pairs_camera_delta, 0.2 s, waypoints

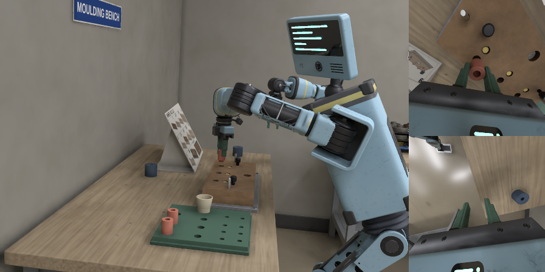R 347 -50 2157, -5 98 19, -98 -9 19, 33. L 75 72 1825, -6 98 19, 38 19 -90, 31. Base. Camera 519, 6 -98 -19

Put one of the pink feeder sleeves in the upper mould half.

L: position x=+0 y=+4 z=+1 grip=-30
